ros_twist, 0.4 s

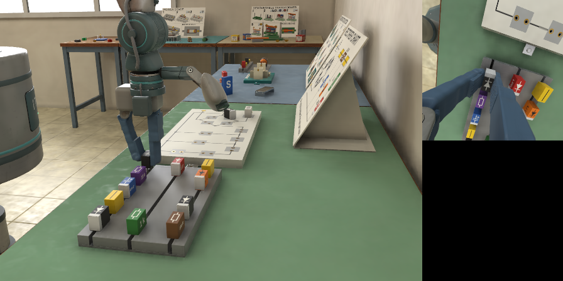R 387 -275 49, 0 0 -100, 85 -53 0, 17. Base. Camera 221 -1076 356, 33 89 -32, 94 -35 -2

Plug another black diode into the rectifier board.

twist: {linear: {x: 0.012, y: 0.013, z: 0.087}, angular: {x: 0.00, y: 0.00, z: 0.02}}
gripper: {position: 0.000}
cmd_vel: {linear: {x: 0.000, y: 0.000}, angular: {z: 0.000}}
